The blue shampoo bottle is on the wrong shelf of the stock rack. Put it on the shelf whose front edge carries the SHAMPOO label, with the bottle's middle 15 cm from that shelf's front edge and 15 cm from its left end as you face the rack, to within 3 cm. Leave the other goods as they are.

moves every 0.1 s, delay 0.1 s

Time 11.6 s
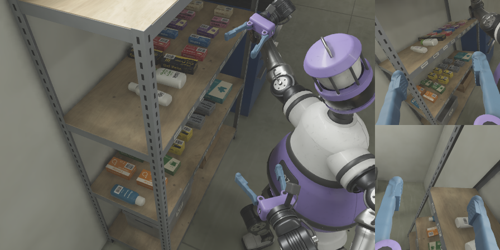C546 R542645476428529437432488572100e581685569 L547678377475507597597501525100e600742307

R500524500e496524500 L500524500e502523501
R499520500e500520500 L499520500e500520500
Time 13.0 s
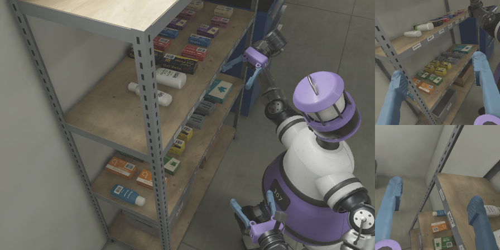C546 R542678476428529437432488572100e580717569 L547711377475507597597501525100e601774307

R500519500e500519500 L500519500e500519500
R500519500e499519500 L500520500e500519500
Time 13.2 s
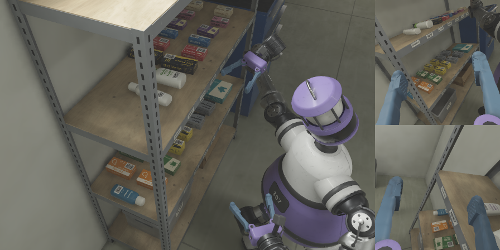C546 R541682476428529437432489572100e580722569 L547715377475507597597501525100e601778307

R500519500e500519500 L500519500e500519500
R500518500e501518500 L500518500e499518500
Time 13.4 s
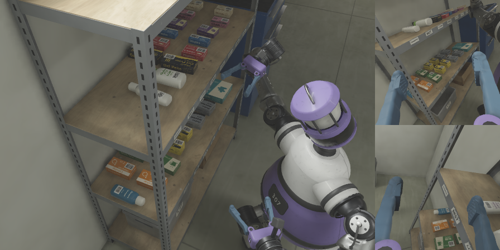C546 R541687476428529437432488572100e579726569 L547719377475507597597501525100e601783307

R500519500e501519500 L500518500e499519500
R500518500e502518500 L500518500e499518500
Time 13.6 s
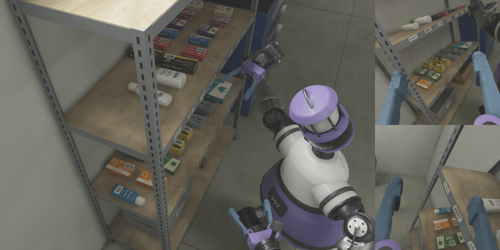C546 R542691476428529437432489572100e580730569 L547723377475507597597501525100e601787307

R500514500e505514500 L500515500e498516499
R500509500e505510500 L500509500e497511499
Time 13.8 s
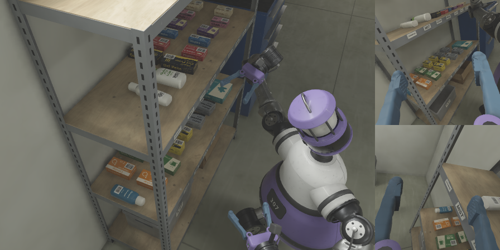C546 R541695476428529437432489572100e580734569 L547728377475507597597501525100e601791307

R500505500e502505500 L500504500
hold
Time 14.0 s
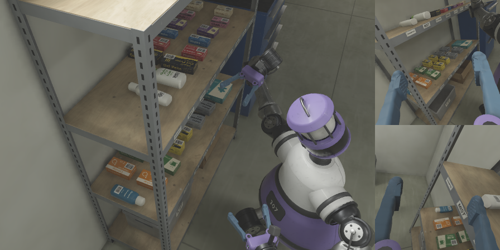C546 R541697476428529437432488572100e581736569 L547730377475507597597501525100e600794307

hold
hold
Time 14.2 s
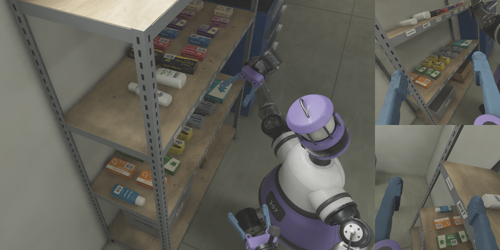C546 R541697476428529437432488572100e581737569 L547730377475507597597501525100e600794307

L500501500
R500501500500500500488
R497508499502499498500
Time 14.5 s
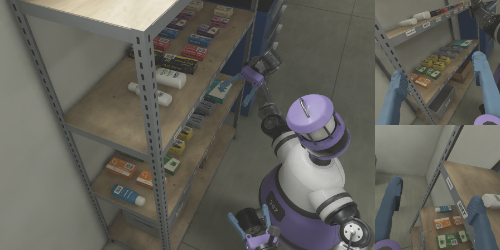C546 R541697476428529437432488572100e581737569 L547730377475507597597501525100e600794307

R493518498504498495500
R488528496505497492500
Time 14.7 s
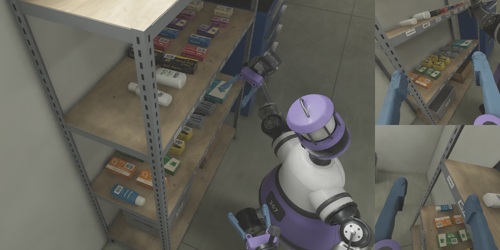C546 R541700476429532437431488571088e581737569 L547730377475507597597501525100e600794307

R485536495507496490500
R483544495509495489500
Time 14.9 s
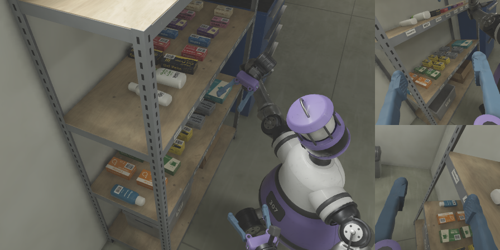C546 R538707475433539436428490569088e578739569 L547730377475507597597501525100e600794307

R481548494509495489500
R480550494509496489500
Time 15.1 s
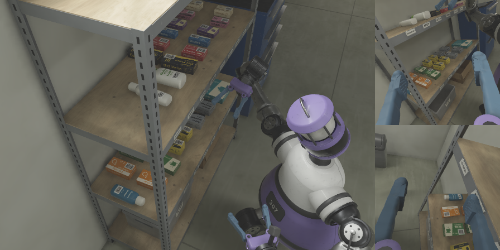C546 R534717474440549437425492565088e573742568 L547730377475507597597501525100e600794307

R480550495509497490500
R480550495508498491500
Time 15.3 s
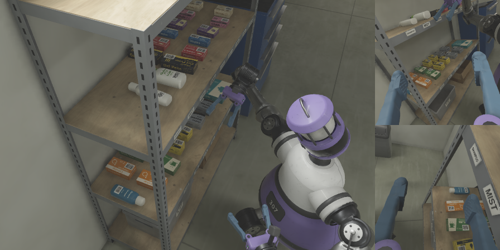C546 R529728473446558439422494563088e569746567 L547730377475507597597501525100e600794307

R479550495507499492500
R479549496506501493500e489521494
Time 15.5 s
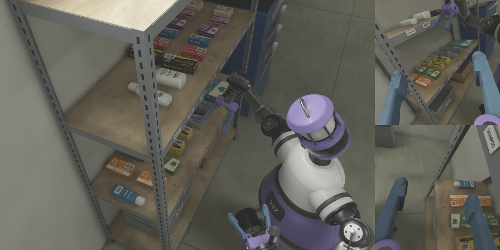C546 R524739471451565441421496561088e564751566 L547730377475507597597501525100e600794307

R479548496505502494500e492520495
R478548496504503495500e492523494
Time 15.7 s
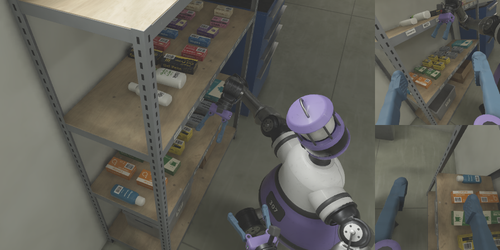C546 R520750470454570445421497561088e561757565 L547730377475507597597501525100e600794307

R476547495502504497500
R475546495501506498500
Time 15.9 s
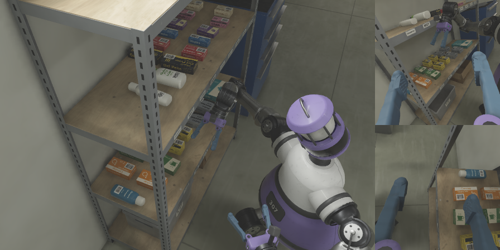C546 R515761469456573447422499563088e559762563 L547730377475507597597501525100e600794307

R473545496500508499500
R470542497500511500500
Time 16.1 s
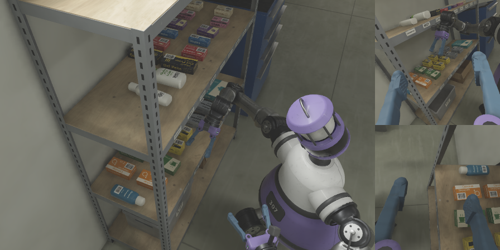C546 R509771468455574450425499567088e558768562 L547730377475507597597501525100e600794307

R467541497499513500500
R462537496500515501500
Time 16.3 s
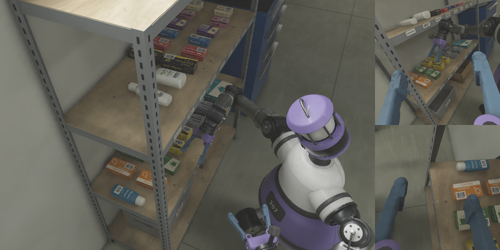C546 R502781467451574454431500573088e558771561 L547730377475507597597501525100e600794307

R459534496501516500500
R456530496501517499500
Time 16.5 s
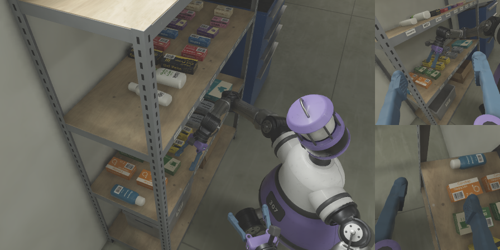C546 R494789466446574460440500580088e555777558 L547730377475507597597501525100e600794307

R454527496502517498500
R452525495503518496500
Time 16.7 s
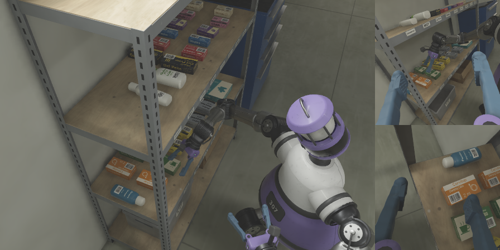C546 R484796465443575467450500587088e550785551 L547730377475507597597501525100e600794307

R452523494503518496500
R452523493501518496500
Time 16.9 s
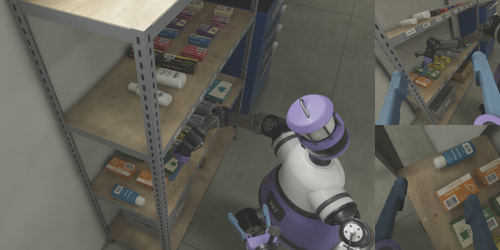C546 R474802464442578477462500593088e544790542 L547730377475507597597501525100e600794307

R453524492500518496500
R454525491500519497500
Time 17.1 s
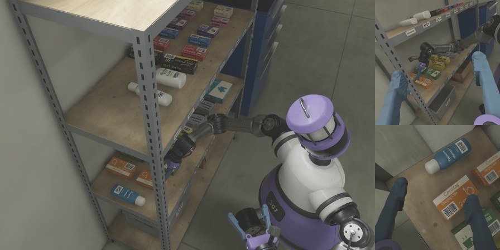C546 R463807462443581485474500597088e538794533 L547730377475507597597501525100e600794307

R455526490499519498500
R459527490497517499500
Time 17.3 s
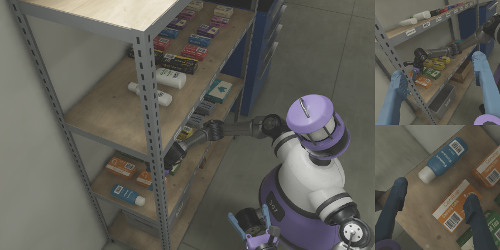C546 R454813460444582493488500599088e534796524 L547730377475507597597501525100e600794307

R463526490497516500500e485494471
R468524491497514501500e485486480
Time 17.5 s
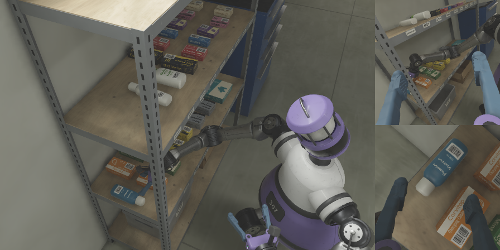C546 R445820457445583498500503600088e530797515 L547730377475507597597501525100e600794307

R472521493497512502500e487485484
R478518494497510502500e491491485
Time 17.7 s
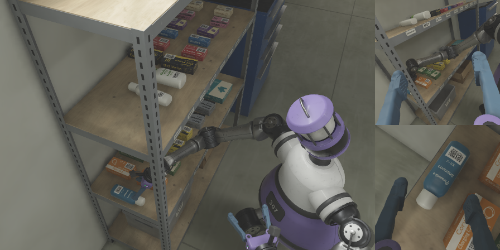C546 R439825455444583502510504599088e527794510 L547730377475507597597501525100e600794307

R483513496497508502500e493494486
R489507498498505502500e496496492
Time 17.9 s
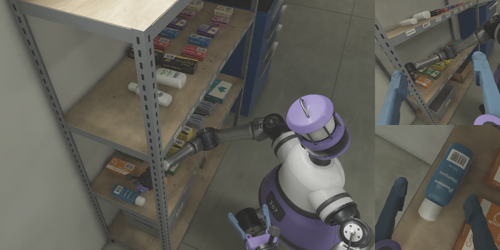C546 R435830454444583505517506598088e525792506 L547730377475507597597501525100e600794307

hold
hold
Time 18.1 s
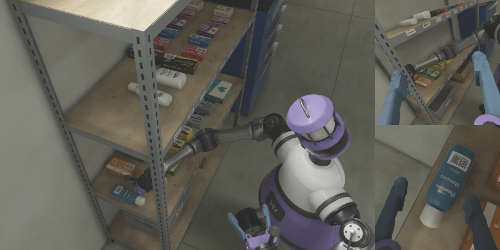C546 R433831453443582506520507598088e524791504 L547730377475507597597501525100e600794307

R500499500
hold
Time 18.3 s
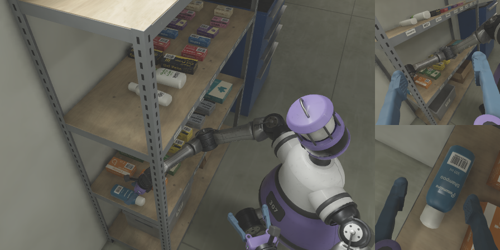C546 R433831453443582505520507598088e524791504 L547730377475507597597501525100e600794307

R498503502500502500500
R496506504500505500500e498497496
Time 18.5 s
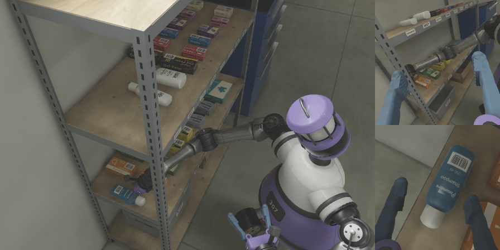C546 R433831454443582506520507598088e524791504 L547730377475507597597501525100e600794307

R493511506501508501500e497494495
R491514508501509501500e496494492
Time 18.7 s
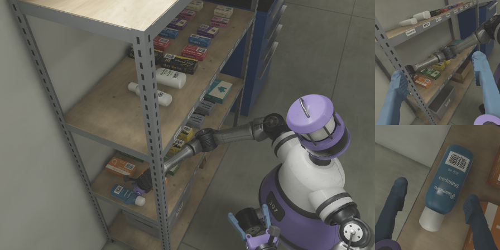C546 R431833455443582508525507597088e523791503 L547730377475507597597501525100e600794307

R490517508501509501500e496494490
R490518508501508501500e495493488
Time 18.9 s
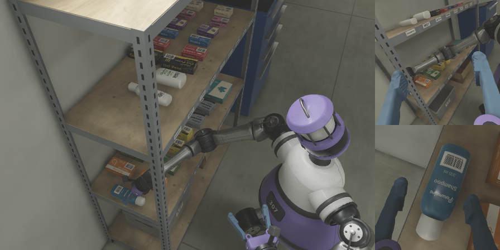C546 R429836456443581513532507595088e522789501 L547730377475507597597501525100e600794307

R490517507500506501500e496494489
R491515506500504501500e497494491
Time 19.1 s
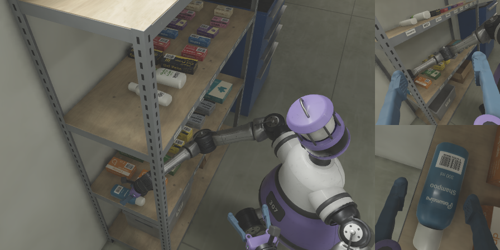C546 R427840458443581517537506593088e521788499 L547730377475507597597501525100e600794307

R493512504e497495492
R494509504500501500500e498497493
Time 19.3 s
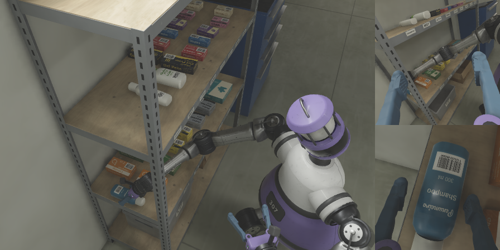C546 R425843459443580519539506592088e520786496 L547730377475507597597501525100e600794307

R497505502e499498496
R499502500
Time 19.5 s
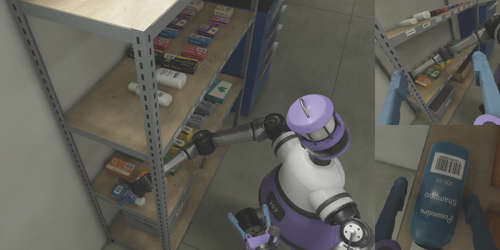C546 R424845460444580519540506591088e520786495 L547730377475507597597501525100e600794307

hold
hold
R500500500500500500460
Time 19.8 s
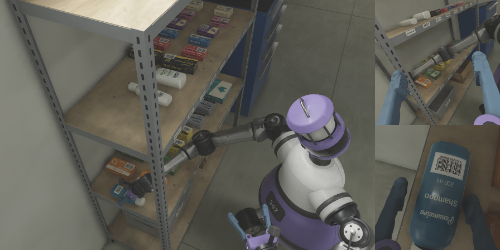C546 R424845460443580519540507592088e520785494 L547730377475507597597501525100e600794307

R500500501500500500460
R500500501500500500460
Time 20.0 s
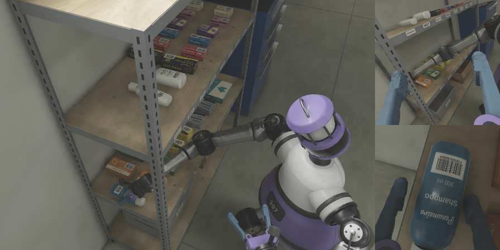C546 R424845460443580519540507592083e520785494 L547730377475507597597501525100e600794307

R500500500500500500460
R500500499500500500490
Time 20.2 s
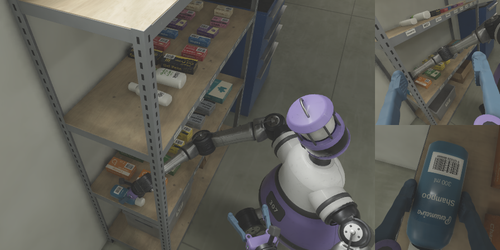C546 R424845460443580519540506592062e520785494 L547730377475507597597501525100e600794307

R500500499500500500490
R501497500500500500490
R503486500
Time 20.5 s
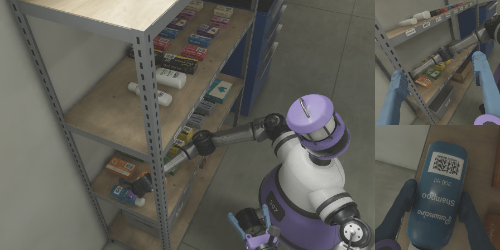C546 R424845460443580519540506592062e520785494 L547730377475507597597501525100e600794307

R505474500500499500500
R509466500500498500500
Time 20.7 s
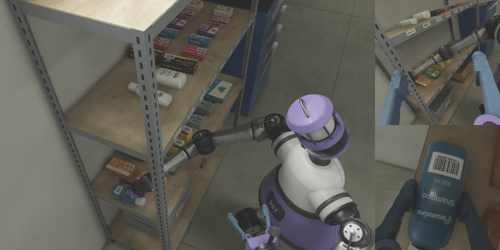C546 R424844460444580519540506592062e520785496 L547730377475507597597501525100e600794307

R513468503500497500500
R515473504500496500500
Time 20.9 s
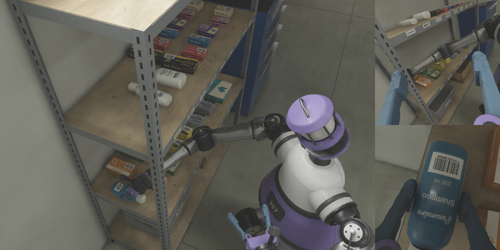C546 R426836460443580518538506592062e519783501 L547730377475507597597501525100e600794307

R513480504500497500500
R507489502
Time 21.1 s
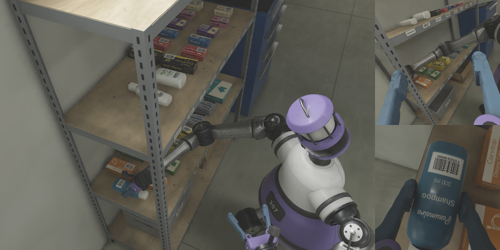C546 R430830461442580516535506593062e520781507 L547730377475507597597501525100e600794307

hold
hold
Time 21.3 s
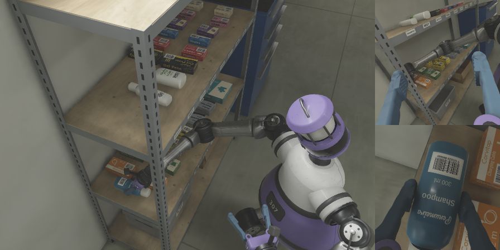C546 R431828462442580516534506594062e520781509 L547730377475507597597501525100e600794307

hold
R509492503
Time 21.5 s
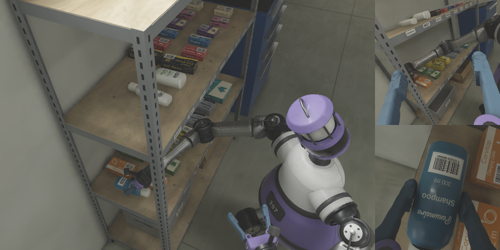C546 R431828462442580516535506594062e520781509 L547730377475507597597501525100e600794307

R518484507501501499500
R527479509502502498500
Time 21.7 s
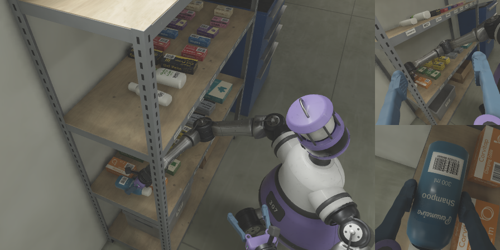C546 R434826463442580516535506594062e521780511 L547730377475507597597501525100e600794307

R535477507502503497500
R543479504502503497500
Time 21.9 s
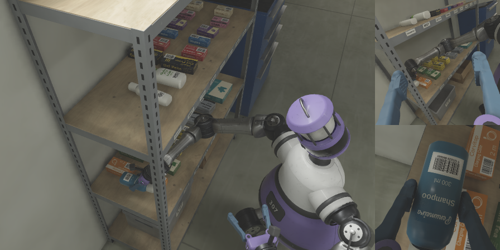C546 R441821464444581518536504593062e522779515 L547730377475507597597501525100e600794307

R549482501502503497500
R552489495502503497500
